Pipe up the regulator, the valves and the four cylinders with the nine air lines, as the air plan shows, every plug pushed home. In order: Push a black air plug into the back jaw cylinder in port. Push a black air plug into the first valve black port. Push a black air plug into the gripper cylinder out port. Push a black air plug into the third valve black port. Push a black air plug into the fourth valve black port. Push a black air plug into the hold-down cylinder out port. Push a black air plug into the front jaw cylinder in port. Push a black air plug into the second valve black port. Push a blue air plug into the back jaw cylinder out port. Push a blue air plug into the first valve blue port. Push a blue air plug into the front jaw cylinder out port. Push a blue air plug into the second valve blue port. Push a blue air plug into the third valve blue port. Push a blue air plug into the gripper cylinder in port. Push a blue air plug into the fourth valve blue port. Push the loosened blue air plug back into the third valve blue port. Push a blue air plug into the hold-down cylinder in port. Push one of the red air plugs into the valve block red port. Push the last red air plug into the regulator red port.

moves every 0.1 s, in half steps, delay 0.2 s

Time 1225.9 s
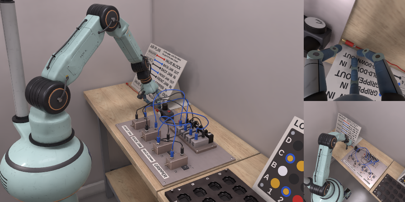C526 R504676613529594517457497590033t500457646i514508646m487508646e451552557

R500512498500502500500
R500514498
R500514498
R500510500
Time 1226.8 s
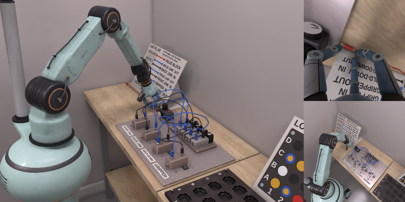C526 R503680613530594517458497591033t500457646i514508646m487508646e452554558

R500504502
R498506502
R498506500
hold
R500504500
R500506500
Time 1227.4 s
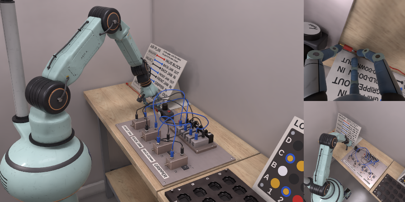C526 R503681613530594517458497590033t500457646i514508646m487508646e452554558

R500508500
R500508498
R500506498
hold
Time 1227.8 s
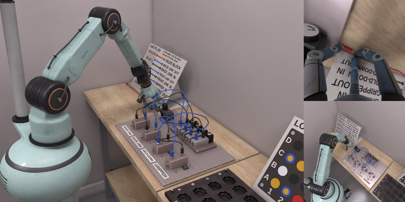C526 R503682613530594517458497591033t500457646i514508646m487508646e452555559

hold
Rt500500501i493496500m506496500
hold
hold
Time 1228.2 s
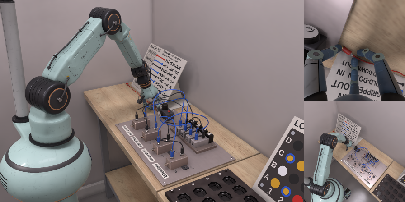C526 R503682613530594517458497591032t500457646i513507647m487508646e452555559

hold
hold
Rt500500499
hold
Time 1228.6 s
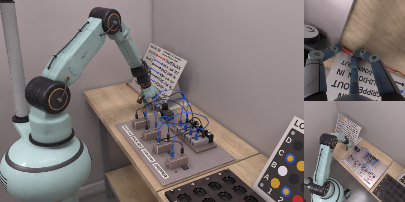C526 R503682613530594517458497591026t500457647i508505647m491505647e452555559

Rt500500498
hold
hold
Rt500501500
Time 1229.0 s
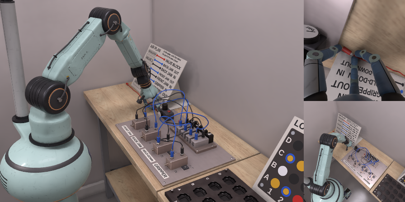C526 R503682613530594517458497591026t500457645i509505647m491505647e452555559

Rt500502501
Rt500502503
Rt500503503
R500496500t500503503
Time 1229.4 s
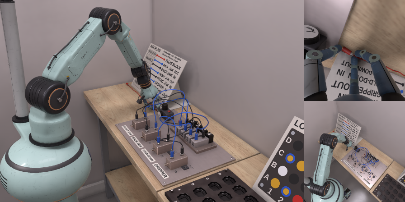C526 R503682613530594517458497591026t500457646i509505647m491505647e452555559

R500492500t500502501
R498484500t500501499
R496476500500498502500t500499496
R496472498498498504500t500498497
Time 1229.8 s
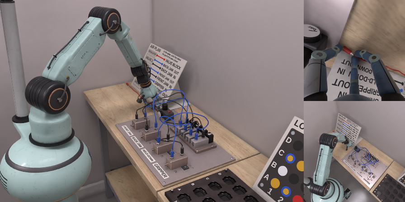C526 R503680613530594517458497591024t500459649i509504647m491505647e452554558

R494476497497500508500t500498499
R490478497495500511500
R488478499495500511500
R486480498495500511500
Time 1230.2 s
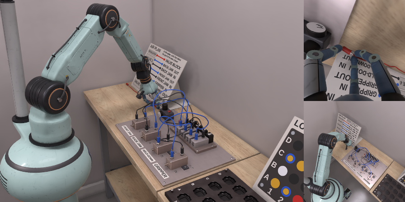C526 R501675612525596515457497590026t500457646i509504647m491505647e451551556

R483484496495500511500
R483486496495498511500
R481486496495498509500
R479488496495500509500
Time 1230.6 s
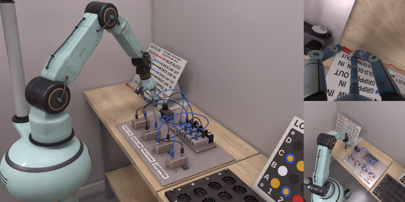C526 R497671611517598512457497590026t500457646i509504647m491505647e450549555

R479488496497500508500
R479490496497500508500
R479494496497500508500
R482496498497500506500
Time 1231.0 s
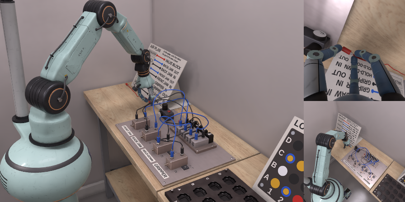C526 R493669610511599509457497590026t500457646i509504647m491505647e448547554

R488498499496500504500
R492500499
hold
hold
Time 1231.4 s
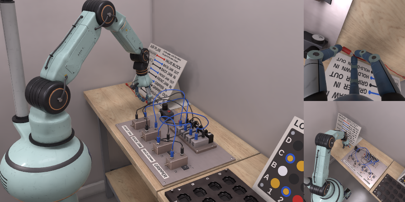C526 R490668610508599507457497590026t500457646i509504647m491505647e448547554

hold
hold
R498504500
R494508499498500502500
R492514499496500504500
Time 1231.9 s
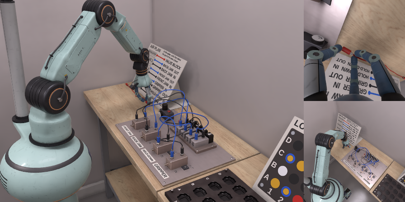C526 R490668610508599507457497590026t500457646i509504647m491505647e448547554

R490518499494500505500
R490520499492500503500
R492520499494500503500
R494520499494500505500
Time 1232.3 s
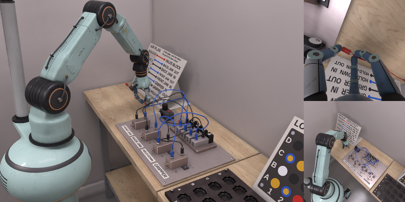C526 R487672609505600503457500590026t500457646i509504647m491505647e448549556

R494520499494500505500
R496522500494500505500
R498522502494500503500
R500522500
